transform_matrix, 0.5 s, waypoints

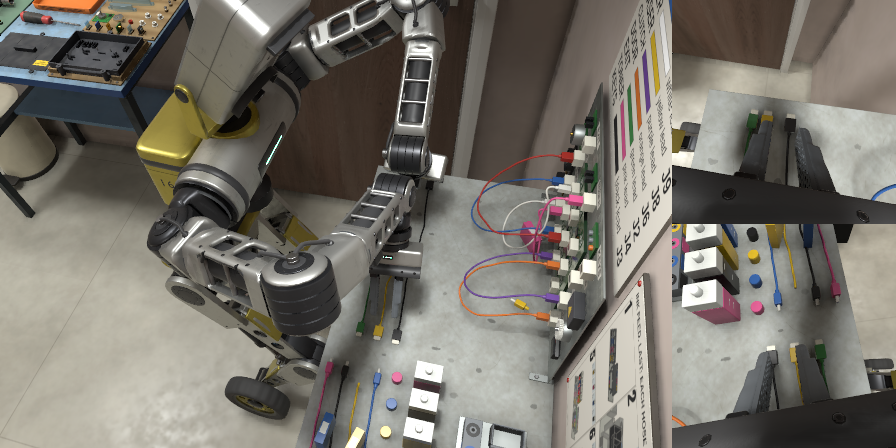R 366 -170 76, 9 -57 -82, -99 -15 0, 25. L 354 153 80, 2 58 -82, 100 -2 0, 25. Base. Camera 491 -594 939, -25 54 -81, 94 32 -8
right matrix: 0.122 -0.989 0.086 0.366 -0.811 -0.149 -0.566 -0.170 0.572 -0.001 -0.820 0.076; gripper: 0.025
left matrix: 0.017 1.000 0.016 0.354 0.816 -0.023 0.577 0.153 0.577 0.003 -0.817 0.080; gripper: 0.025
base: 0.000 0.000 0.000

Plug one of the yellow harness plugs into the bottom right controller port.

right matrix: 0.050 -0.998 0.036 0.357 -0.819 -0.062 -0.571 -0.175 0.572 -0.001 -0.820 0.031
left matrix: -0.057 0.998 -0.037 0.341 0.816 0.068 0.574 0.148 0.575 0.002 -0.818 0.032
